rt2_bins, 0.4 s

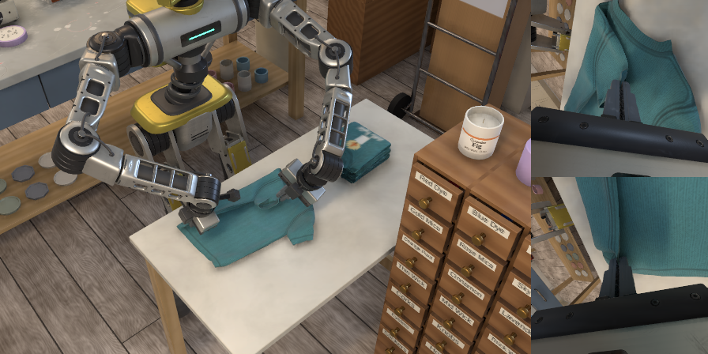R 326 -213 32, -47 2 -88, 88 -3 -47, 2. L 403 19 34, -58 -17 -80, 77 23 -60, 3. Base. Camera 1237 -656 1139, -58 43 -70, 62 79 -2

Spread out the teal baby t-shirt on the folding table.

0 135 126 126 128 128 128 255 128 128 128 128 128 128 255 128 128 128
